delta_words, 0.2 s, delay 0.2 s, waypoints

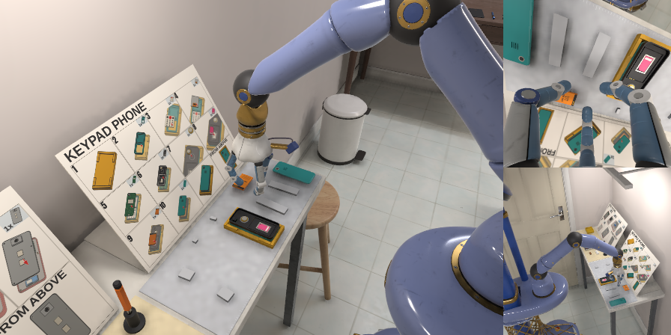R -3 602 646, 0 100 0, -63 0 -77, 48, tips 0 -36 146, 26 15 146, -26 15 146. Base. Camera 1467, -1 65 76, 100 1 0

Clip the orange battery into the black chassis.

R left 5 down 5 away 20 tipaway 0 open 1t500504500i502501500m498501500 B500500500
